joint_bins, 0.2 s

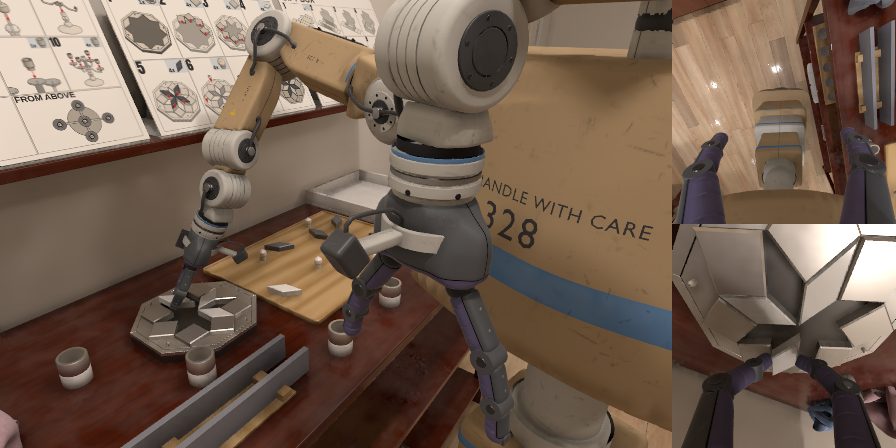R joints -1 108 -49 117 -16 -23 43, 282 -595 812, 39 -23 -89, 51 86 0, 24, tips 0 -21 146, 0 20 147. L joints 125 -14 -89 87 -84 32 -76, 284 -32 1032, 0 0 -100, 0 -100 0, 126, tips 0 75 146, 0 -74 147. Torso joints 468. Base. Camera 513 140 1276, -59 -70 -40, -77 64 1

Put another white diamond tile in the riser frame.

128 128 128 128 128 128 129 19 128 128 128 128 128 128 128 128 128 128 128 128 128 255 128 128 128 128 128 128 128 128 128 128
